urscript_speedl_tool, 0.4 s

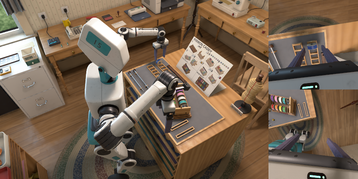R 98 796 515, 0 100 0, 11 0 -99, 128. L 163 1118 1360, 0 100 1, 89 0 46, 74. Base. Camera 1212, -4 75 66, 100 6 0

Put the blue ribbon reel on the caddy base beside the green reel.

speedl(in_tool([0.000, 0.000, 0.000, 0.00, 0.00, 0.00]), a=5) # right
rq_move(0) # right
speedl(in_tool([-0.004, -0.012, 0.104, 0.00, -0.03, -0.03]), a=5) # left
rq_move(108) # left
set_base([0.000, 0.000, 0.000])
